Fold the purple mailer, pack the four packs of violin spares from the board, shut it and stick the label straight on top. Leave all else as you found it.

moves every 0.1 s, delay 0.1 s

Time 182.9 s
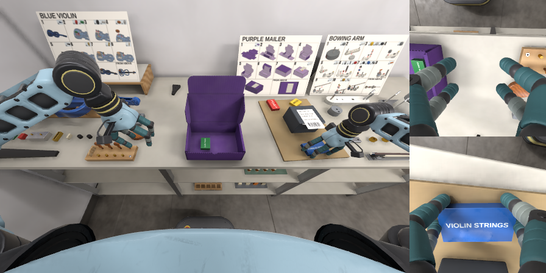C555 R624627323500600500402500480059t518459634i519535634m481554632r481444632e630553249 L450589309514599500401514498050t519533631i519467631m481467631r481533631e384555265 E500555

R500473499t500496500i500506500m500484502r500516502
R499461499t500492500i500513500m500489502r500511502 L499499498
R499453499t500490499i500516499m500493501r500507501
R499453499t500491499i500515499m500496501r500504501
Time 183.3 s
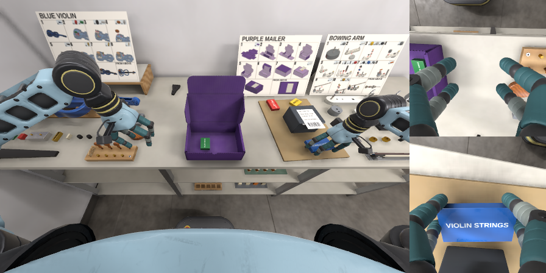C555 R624618323500600500402500480069t518455634i519539635m481555632r481444632e630551247 L450589309514599500401514498050t519533631i519467631m481467631r481533631e383555265 E500555

R499465499t500499499i500503499m500489501r500511502
R499480499t500507500i500489500m500479501r500521502
Rt500511500i500483500m500475501r500525502
hold
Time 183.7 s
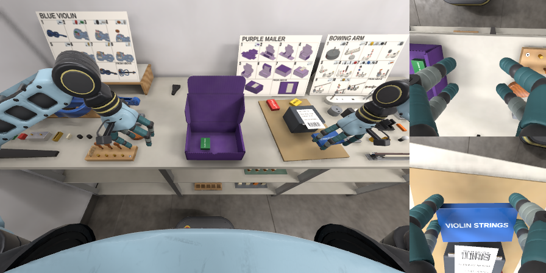C555 R624608323500600500402500480077t518452633i519545634m481555632r481443632e631550246 L450589309514599500401514498050t519533631i519467631m481467631r481533631e383555265 E500555

hold
Rt500500501i500499500m500479501r500522502
R486497498500492500500t500493500i500511500m500489501r500512502
R462492496500477500500t500490500i500516500m500493502r500508502
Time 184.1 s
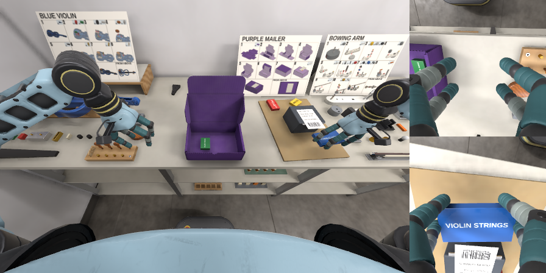C555 R624608323500600500402500480057t518460633i519532634m481554632r481444632e631550246 L450589309514599500401514498050t519533631i519467631m481467631r481533631e383554265 E500555

R439488495500463500500t500489499i500517499m500496501r500505501
R425487494500455500500t500494499i500510499m500494501r500507501
R420491493500452500500t500503500i500496500m500485502r500515502
R420498493500451500500t500511500i500483500m500475501r500525502e496507526
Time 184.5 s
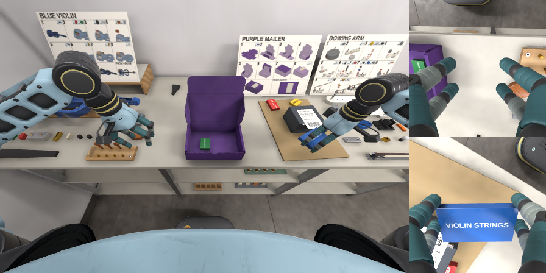C555 R609605322500600500414500450084t518449633i519548634m481556632r481443632e630550248 L450589309514599500401514498050t519533631i519467631m481467631r481533631e383555265 E500555

R420502492500451501500t500511501
R420502493500450501500i500488500
R419500493500450501500
R419498493499450501500t500496500i500506501m500484502r500517502
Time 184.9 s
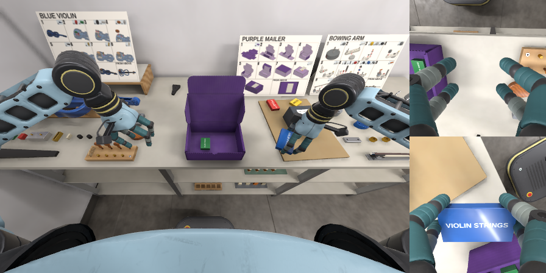C555 R580605319501600500459501409057t518460633i519533634m481554632r481444632e628553257 L450589309514599500401514498050t519533631i519467631m481467631r481533631e383555265 E500555

R421497494500459501500t500492500i500513500m500490502r500511502
R424498496500474501500t500490499i500516499m500494501r500507501
R426499497i500511499m500492501r500508501e461510553
R427500498t500503500i500497500m500482502r500517502e455508552
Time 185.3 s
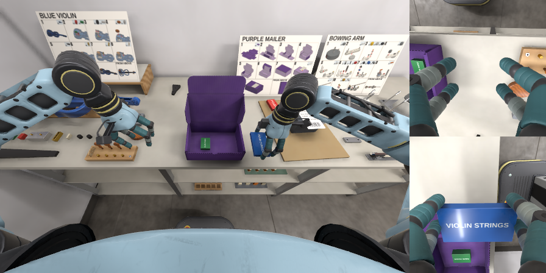C555 R555604317500600500500500400076t518452633i519544634m481555632r481444632e620558274 L450589309514599500401514498050t519533631i519467631m481467631r481533631e384554265 E500555

R430500501t500509500i500486500m500475501r500524502e452508548
R436501506
R450504518t500506500i500490500r500524502
R469508535i500496500
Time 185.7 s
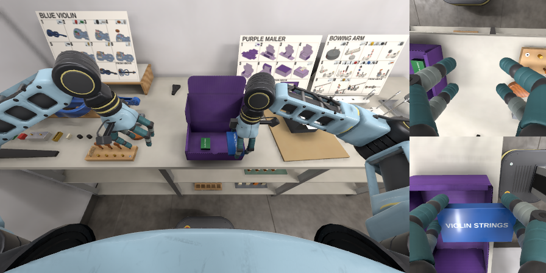C555 R532605318500600500502500400060t518459633i519534634m481554632r481444632e605561289 L450589309514599500401514498050t519533631i519467631m481467631r481533631e384554265 E500555

R487516542t500496500i500506500m500485501r500516502
R497527537t500491500i500513500m500490502r500511502
R501539524t500489499i500516499m500494501r500507501
R502549512501500500500t500491499i500515499m500496501r500504501
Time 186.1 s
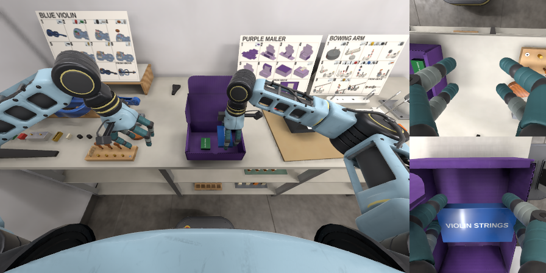C555 R526611329500600499502499400069t518454633i519540634m481555632r481444632e595563295 L450589309514599500401514498050t519533631i519467631m481467631r481533631e384554264 E500555

R502548504t500499500i500503500m500489502r500511502
R503538501t500508501i500489501m500479502r500521503
R502526500t500511501i500483500m500475501r500525502
R502518500i500485500
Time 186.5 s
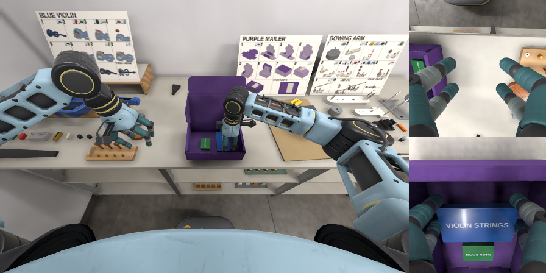C555 R526624331500600499502499400078t518451633i519546634m481555632r481444632e593569295 L450589309514599500401514498050t519533631i519467631m481467631r481533631e384554264 E500555

R502511499t500503500i500494500m500479502r500521502
R501506499t500492500i500511500m500491502r500510502
Rt500482498i500525498m500504500r500497500
Rt500480498i500529497m500508499r500493499
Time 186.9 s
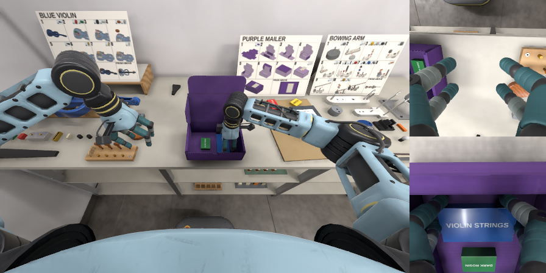C555 R527628332500600500502500400066t518455633i519537634m481555632r481444632e593570294 L450589309514599500401514498050t519533631i519467631m481467631r481533631e384554264 E500555

Ri500526496m500508499r500493499
Ri500513497
Ri500504498m500502499
Ri500499500r500499500
